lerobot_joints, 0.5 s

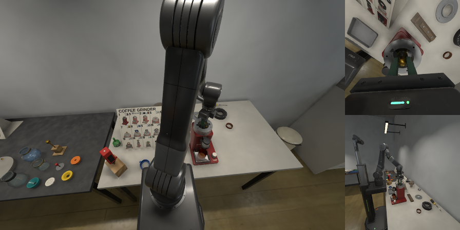R joints 27 27 107 0 47 -74, 365 -233 255, 0 0 -100, 72 -69 0, 21. Torso joints 534. Base. Camera -89 -8 816, 69 -6 -73, -8 -100 0
{"j1.pos": 27.4, "j2.pos": 26.6, "j3.pos": 106.7, "j4.pos": -0.2, "j5.pos": 46.6, "j6.pos": -73.7, "grip.pos": 19, "t1.pos": 534.5, "forward.pos": 0.0, "left.pos": 0.0, "turn_left.pos": 0.0}

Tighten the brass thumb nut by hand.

{"j1.pos": 27.3, "j2.pos": 26.6, "j3.pos": 106.7, "j4.pos": -0.4, "j5.pos": 46.5, "j6.pos": -11.9, "grip.pos": 17, "t1.pos": 534.6, "forward.pos": -0.1, "left.pos": -0.1, "turn_left.pos": 0.0}
